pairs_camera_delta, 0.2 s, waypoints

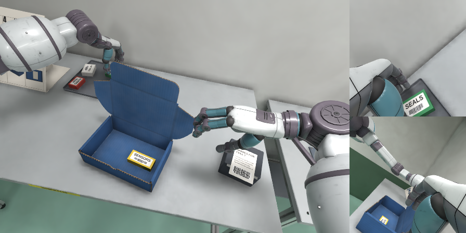R 94 60 487, -62 41 67, -75 -58 -33, 66, tips 21 15 153, 30 101 154, 6 101 154. L -291 -243 887, -12 64 76, -34 69 -64, 73, tips 21 -11 153, 30 -104 155, 5 -104 154. Base. Camera 599, 13 -66 -74

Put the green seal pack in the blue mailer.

R: position x=+0 y=+0 z=+1 grip=+1 thumb thumb_x=+0 thumb_y=+1 thumb_z=+0 index index_x=+0 index_y=+0 index_z=+0 middle middle_x=+0 middle_y=+0 middle_z=+0 | L: position x=-1 y=+13 z=+15 grip=-1 thumb thumb_x=+0 thumb_y=+0 thumb_z=+0 index index_x=+0 index_y=+0 index_z=+0 | base forward=+0 left=+0 turn_left=-0.1
